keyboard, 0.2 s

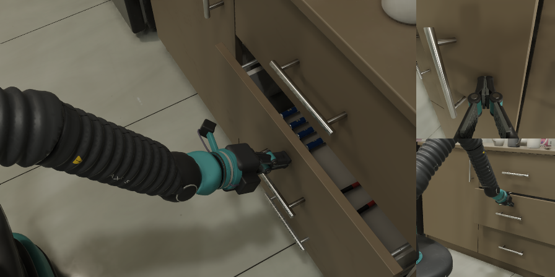R 79 786 476, 76 51 41, 45 -86 24, 0. Camera 938, -6 83 56, 100 7 0

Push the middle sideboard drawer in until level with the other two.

> d22 w11
